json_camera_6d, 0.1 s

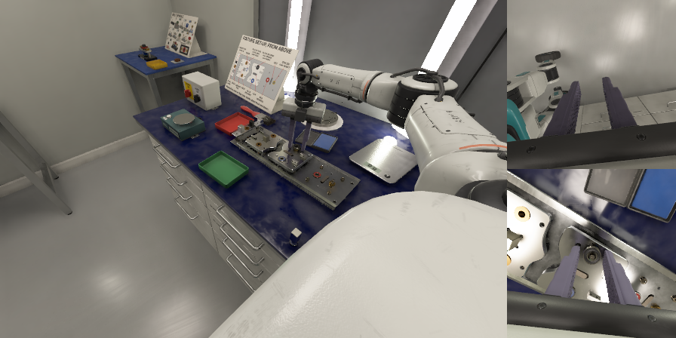R 160 -88 768, 0 73 68, 92 28 -29, 37. L -365 252 180, 0 73 69, -66 -51 54, 35. Base. Head -43 43. Camera 512, 0 -73 -68
{"right": {"position": [0.160, -0.088, 0.768], "rotation": [0.399, -0.626, 0.670, 0.917, 0.275, -0.289], "gripper": 0.037}, "left": {"position": [-0.365, 0.252, 0.180], "rotation": [-0.748, 0.455, -0.484, -0.664, -0.513, 0.544], "gripper": 0.035}, "base": [0.000, 0.000, 0.000], "head": [-0.751, 0.751]}

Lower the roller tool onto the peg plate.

{"right": {"position": [0.160, -0.093, 0.765], "rotation": [0.399, -0.626, 0.670, 0.917, 0.275, -0.289], "gripper": 0.037}, "left": {"position": [-0.365, 0.252, 0.180], "rotation": [-0.748, 0.455, -0.484, -0.664, -0.513, 0.544], "gripper": 0.035}, "base": [0.000, 0.000, 0.000], "head": [-0.753, 0.750]}
